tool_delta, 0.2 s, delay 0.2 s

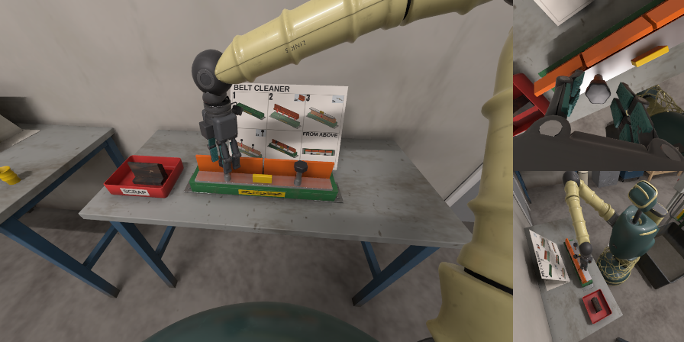R -92 343 435, 0 100 0, 63 0 -77, 57. Camera 1286, 0 66 75, 100 0 0

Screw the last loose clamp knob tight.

R500499501499500404500
